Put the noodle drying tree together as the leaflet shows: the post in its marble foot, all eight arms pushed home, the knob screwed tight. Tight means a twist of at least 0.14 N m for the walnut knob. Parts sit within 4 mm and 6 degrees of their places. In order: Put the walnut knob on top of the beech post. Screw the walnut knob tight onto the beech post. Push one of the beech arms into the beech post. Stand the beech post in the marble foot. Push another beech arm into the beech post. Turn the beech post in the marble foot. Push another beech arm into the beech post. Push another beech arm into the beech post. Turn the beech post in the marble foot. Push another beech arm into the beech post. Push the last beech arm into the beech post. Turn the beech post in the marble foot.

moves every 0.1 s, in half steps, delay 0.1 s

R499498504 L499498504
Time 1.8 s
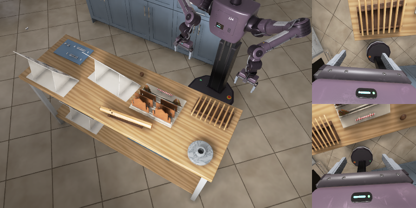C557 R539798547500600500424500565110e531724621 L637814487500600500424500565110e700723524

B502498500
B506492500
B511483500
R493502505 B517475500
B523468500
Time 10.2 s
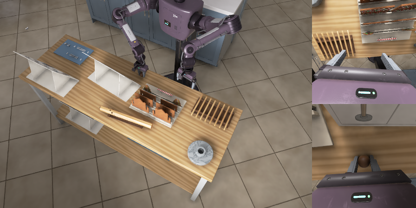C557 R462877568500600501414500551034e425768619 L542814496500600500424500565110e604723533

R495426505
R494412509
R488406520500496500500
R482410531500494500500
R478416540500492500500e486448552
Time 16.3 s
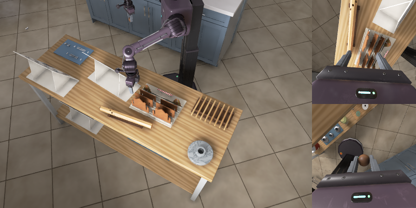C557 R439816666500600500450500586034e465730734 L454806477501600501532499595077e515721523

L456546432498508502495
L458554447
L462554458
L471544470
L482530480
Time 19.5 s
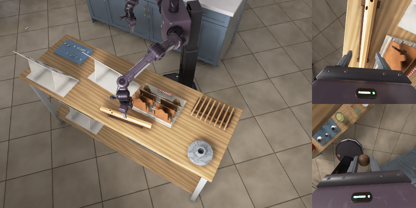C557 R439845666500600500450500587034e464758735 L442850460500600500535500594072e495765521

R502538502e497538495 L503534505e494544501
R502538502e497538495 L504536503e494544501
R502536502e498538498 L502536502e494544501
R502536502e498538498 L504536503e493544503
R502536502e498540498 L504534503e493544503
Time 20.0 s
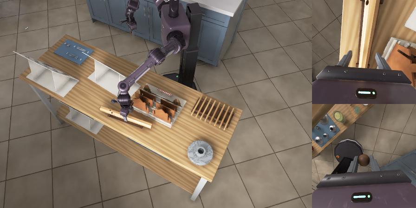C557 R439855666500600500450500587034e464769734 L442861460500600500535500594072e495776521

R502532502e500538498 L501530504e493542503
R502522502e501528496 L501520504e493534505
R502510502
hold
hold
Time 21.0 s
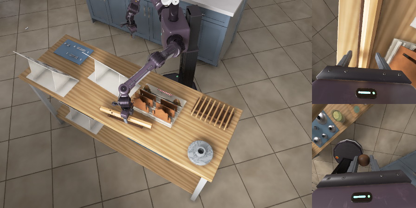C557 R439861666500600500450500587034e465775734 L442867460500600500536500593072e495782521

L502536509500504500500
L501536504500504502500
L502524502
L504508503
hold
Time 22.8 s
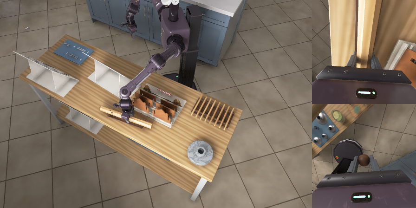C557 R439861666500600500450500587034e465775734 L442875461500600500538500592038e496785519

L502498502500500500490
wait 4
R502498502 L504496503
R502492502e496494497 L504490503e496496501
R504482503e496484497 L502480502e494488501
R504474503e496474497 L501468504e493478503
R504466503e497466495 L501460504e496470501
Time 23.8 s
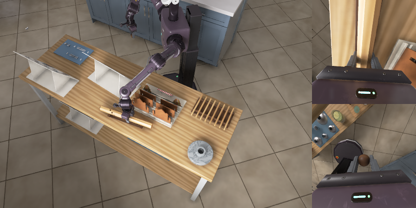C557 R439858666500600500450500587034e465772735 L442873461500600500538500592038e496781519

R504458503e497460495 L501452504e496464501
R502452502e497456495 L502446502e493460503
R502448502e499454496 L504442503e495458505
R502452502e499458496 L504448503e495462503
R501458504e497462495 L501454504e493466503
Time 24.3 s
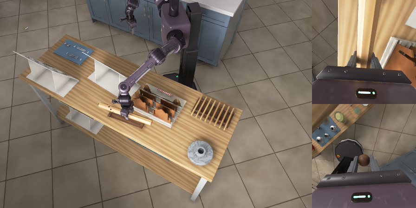C557 R439845666500600500450500587034e466760735 L442860461500600500538500592038e496769520

R501460504e497462495 L501456504e494466501
R502462502e495460495 L502458502e494466501
R502462502e495460495 L504458503e494466501
R504460503e497460495 L504454503e494464501
R504460503e497460495 L501456504e494464501
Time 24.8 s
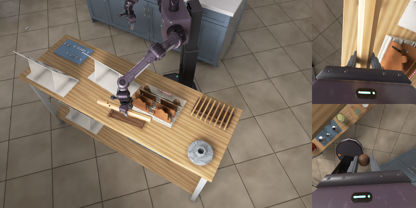C557 R439834666500600500450500587034e466749735 L442849461500600500538500592038e496758520

R502458502e497458495 L501454504e494464501
R501460504e497460495 L503456505e494466501
R502460502e497460495 L504456503e494466501
R502462502e495462495 L504458503e494468501
R502458502e497460495 L502454502e493466503
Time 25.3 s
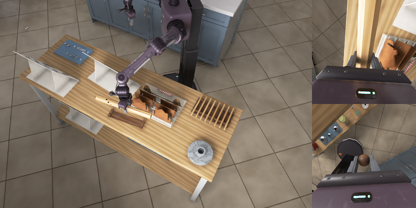C557 R439823666500600500450500587034e466738735 L443838461500600500538500592038e497747520

R504460503e496462497 L501456504e493466503
R503462505e495462497 L501458504e494466501
R503462505e495460495 L503458505e494466501
R502460502e497458495 L504454503e494466501
R502458502e497460495 L504454503e493466503
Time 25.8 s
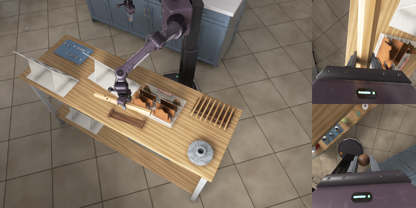C557 R439812666500600500450500587034e466727735 L442827462500600500538500592038e496736520

R504460503e497462495 L502456502e493466503
R504462503e495462495 L503458505e494468501
R501462504e495460495 L503456505e494466501
R501460504e497458495 L503456505e494464501
R504460503e497460495 L501456504e493466503
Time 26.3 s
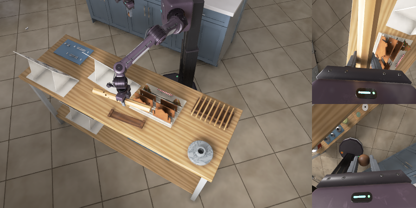C557 R439801666500600500450500587034e466716735 L442816461500600500538500592038e497725520

R504460503e495462495 L501456504e493468503
R504464503e495462495 L504458503e494468501
R502470502e493462495 L504466503e494470499
R501478504e493470495 L503474505e492478498
R501486504 L503482505
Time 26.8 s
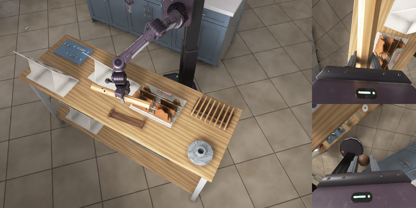C557 R439792666500600500450500586034e465706735 L442806461500600500538500592038e496715519

R504494503
R504496503
hold
hold
hold
B499501500
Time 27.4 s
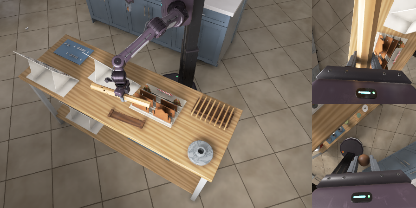C557 R439791666500600500450500587034e465705735 L442805461500600500538500592038e497715519

B496503499
B492505499
B489508499
B485511498
B481513497
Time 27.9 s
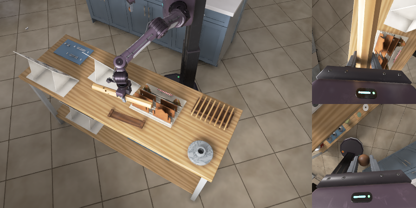C557 R444791664500600500450500587034e471705733 L447805460500600500539500592038e502715517

B477516497
B474518497
B471520496
B468523496
B464525496
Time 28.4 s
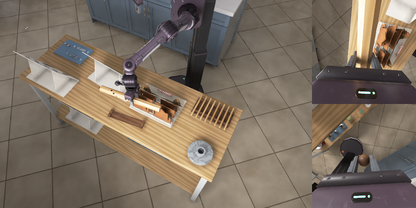C557 R462791658500600500451500587034e489705726 L461805453501600500540500592038e517715510

B461527495
B458529494
B456531494
B454533494
B452534494
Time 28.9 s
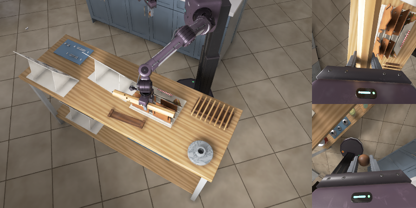C557 R489791647500600500453500588034e518705715 L484805443500600500542500591038e540715498

B449536494
B447537493
B446539492
B444540493
B442540493
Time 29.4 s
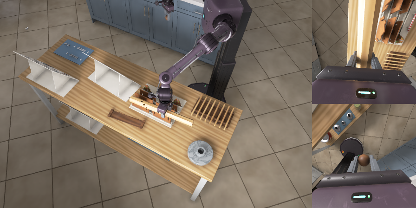C557 R522791633500600500456500590034e553705700 L511805429500600500544500590038e569715482

B442541492
B442542492
B441542492
B440542493
B440542493
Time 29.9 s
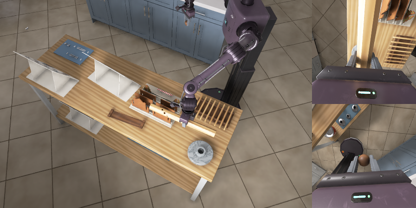C557 R558791616500600500458500591034e591705682 L542805412500600500547500588038e601715465

B440542492
B441542492
B442541492
B442540492
B443540493
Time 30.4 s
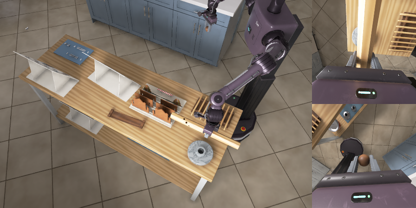C557 R594791599500600500461500592034e629705663 L572805395500600500550500587038e633715446

B445539493
B447538493
B448537493
B450535493
B452533494
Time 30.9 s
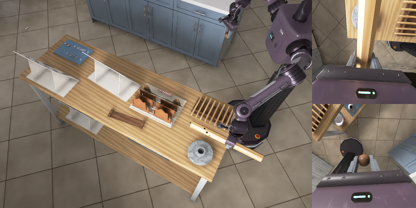C557 R626791581500600501464499593034e663705645 L598805379500600500552500585038e660715428

B454532494
B457531494
B460529495
B463526496
B466523496
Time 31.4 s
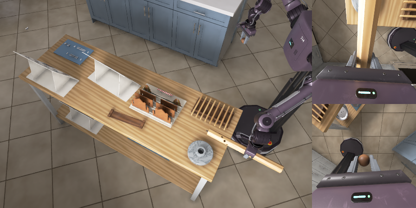C557 R651791567500600501466499594034e689705630 L619805365500600500554500584038e682715413

B469521496
B472520496
B476517496
B480514497
L502496502 B483512498
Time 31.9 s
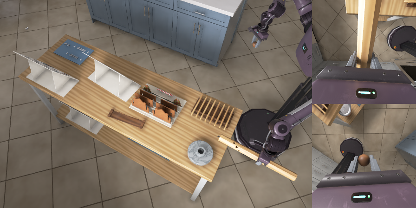C557 R667791559500600500467499594034e705705621 L631805357500600500555500584038e695715404

B486510499
B490507499
B494504499
hold
B501503499
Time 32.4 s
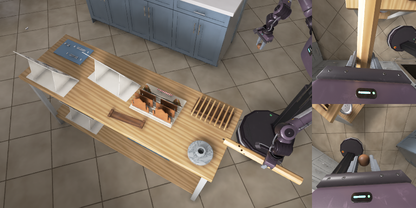C557 R672791555500600501467499595034e710706618 L635805354500600500555500583038e699715401

B503507498
B505512497
B507517496
B509522495
B511527494
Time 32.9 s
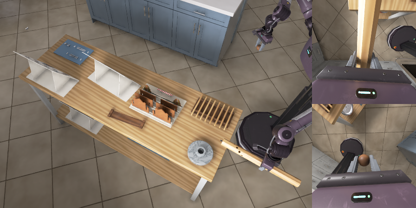C557 R669791550500600500469500595034e708705611 L630805349500600500556500583038e695715394

B512532493
B514535492
B516539491
B518543490
B519546489
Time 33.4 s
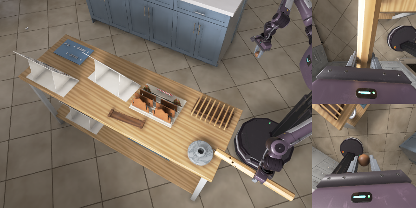C557 R662791532500600500472500596034e703705592 L616805333500600500559500581038e682715376

B520549488
B520552488
B521554487
B523555487
B524557487
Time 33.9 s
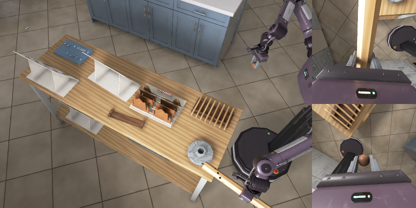C557 R651791508500600500477500597034e695705566 L595805311500600500563500578038e663715351

B524559486
B524559486
B524559486
B524559486
B524558486
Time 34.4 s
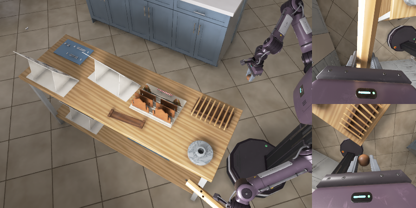C557 R636791481500600500482500598034e684705537 L570805287500600500567500574038e641715324

B523557486
B522556487
B522554487
B521551488
B520549489
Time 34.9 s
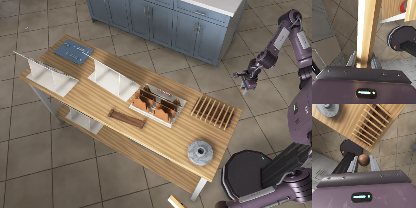C557 R622791458500600501487500599034e672705511 L546805267500600500571500571038e618715300

B518546489
B517542490
B516538491
B514535492
B512531493
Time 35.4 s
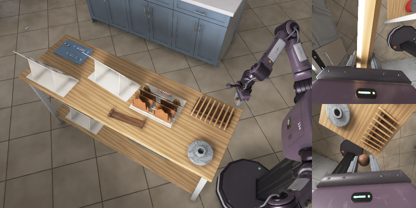C557 R610791440500600500491500600034e663706492 L527805253500600500573500568038e601715283

B510526494
B509522495
B507517496
B505512497
B502507498
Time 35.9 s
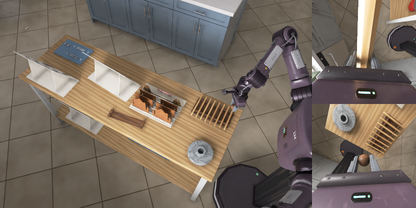C557 R604791432500600501492499600034e658706483 L518805246500600500575500567038e592715275

hold
hold
hold
hold
hold
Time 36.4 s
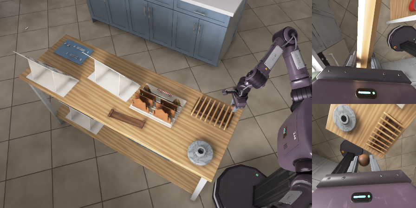C557 R605791432500600500493500600034e658705482 L518805246500600500575500567038e592715274

hold
hold
hold
hold
hold
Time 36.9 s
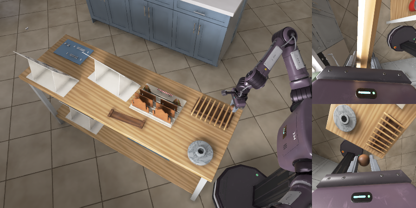C557 R604791431500600500493500600034e658705482 L518805246500600500575500567038e592715274

L504494499
L505490493502498502500
L507484485505498505500
L511478476507498507500
L514476470509496508500e515494485
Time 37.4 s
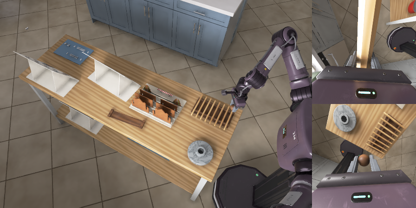C557 R604791432500600500493500600034e658705482 L518803242497600503574500567038e594715271

L516476471510494510500
L516476471512494513500
L516478471512496513500e527498469
L517484475514496513500
L518490479515494515500e538500465
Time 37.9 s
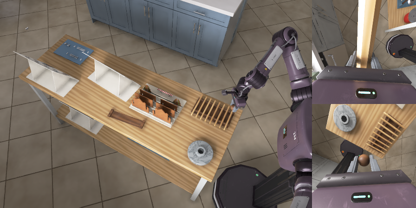C557 R604791431500600500493500600034e658705482 L522798233486598514571500571038e603713262

L519494485517494518500
L518496493518496520500
L515500499518498520500e544514464
L511504506518498520500
L507506514518498520500
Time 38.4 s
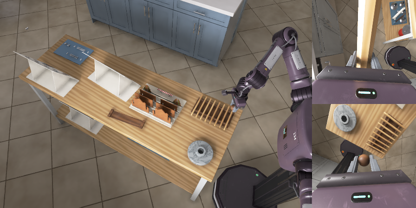C557 R604791431500600500493500600034e658706482 L525799231468590530568500573038e617715251

L504506519518500522500e539528469
L503506525518500522500
L502506529518502520500
L500506533517502518500e524532482
L497504536517502518500
